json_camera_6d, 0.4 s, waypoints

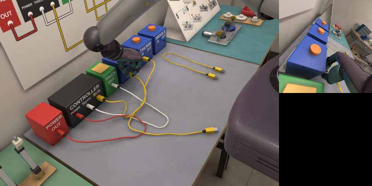R -34 -75 947, 10 73 67, 74 -51 44, 9, tips 14 34 124, 24 58 125, 6 59 125, -10 43 56, -22 42 51. Base. Camera 1394, -8 -76 -64
{"arm": {"position": [-0.034, -0.075, 0.947], "rotation": [-0.661, -0.456, 0.596, 0.743, -0.507, 0.436], "gripper": 0.009, "thumb": [0.014, 0.034, 0.124], "index": [0.024, 0.058, 0.125], "middle": [0.006, 0.059, 0.125], "ring": [-0.010, 0.043, 0.056], "little": [-0.022, 0.042, 0.051]}, "base": [0.000, 0.000, 0.000]}

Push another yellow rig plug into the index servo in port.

{"arm": {"position": [-0.047, -0.078, 0.950], "rotation": [-0.664, -0.460, 0.589, 0.741, -0.506, 0.440], "gripper": 0.000, "thumb": [0.018, 0.048, 0.119], "index": [0.022, 0.047, 0.121], "middle": [0.006, 0.052, 0.122], "ring": [-0.011, 0.042, 0.056], "little": [-0.021, 0.041, 0.051]}, "base": [0.000, 0.000, 0.000]}
